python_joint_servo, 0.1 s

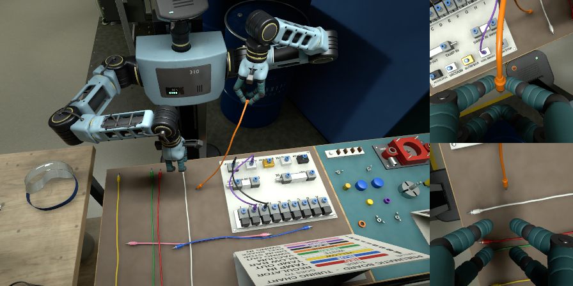R joints 92 31 -76 108 97 -100 89, 410 -52 1044, 1 8 -100, 98 -17 -1, 17, tips 18 -16 131, 19 17 131, -19 17 131, -19 -17 131. L joints 137 62 -83 125 -48 107 -42, 294 192 1209, 14 -7 -99, -42 -91 0, 5, tips 18 9 130, 19 -12 131, -19 -5 130, -19 5 130. Torso joints 684. Base. Camera 855 -20 1786, -56 11 -82, 16 99 3
right.servo_j([1.605, 0.536, -1.319, 1.888, 1.692, -1.739, 1.546])
right.gripper.move(0.017)
right.move_thumb(0.018, -0.016, 0.131)
right.move_index(0.019, 0.017, 0.131)
right.move_middle(-0.019, 0.017, 0.131)
right.move_ring(-0.019, -0.017, 0.131)
left.servo_j([2.392, 1.074, -1.451, 2.177, -0.840, 1.872, -0.736])
left.gripper.move(0.005)
left.move_thumb(0.018, 0.009, 0.130)
left.move_index(0.019, -0.012, 0.131)
left.move_middle(-0.019, -0.005, 0.130)
left.move_ring(-0.019, 0.005, 0.130)
torso.move(0.684)
base.move(0.000, 0.000, 0.000)

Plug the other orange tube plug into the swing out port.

right.servo_j([1.621, 0.406, -1.349, 1.797, 1.670, -1.708, 1.581])
right.move_ring(-0.019, -0.016, 0.131)
left.servo_j([2.395, 1.069, -1.450, 2.170, -0.837, 1.876, -0.736])
left.gripper.move(0.000)
left.move_thumb(0.018, -0.012, 0.119)
left.move_index(0.019, 0.022, 0.107)
left.move_middle(-0.019, 0.028, 0.106)
left.move_ring(-0.019, -0.027, 0.106)
torso.move(0.683)
